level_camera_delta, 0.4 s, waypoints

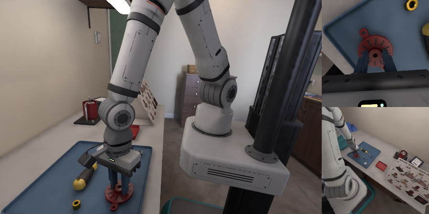R -98 356 334, 0 100 0, -90 0 43, 29. Base. Camera 1164, 2 31 95, 100 -6 0

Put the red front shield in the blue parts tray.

R500500500500500500517 B500500500
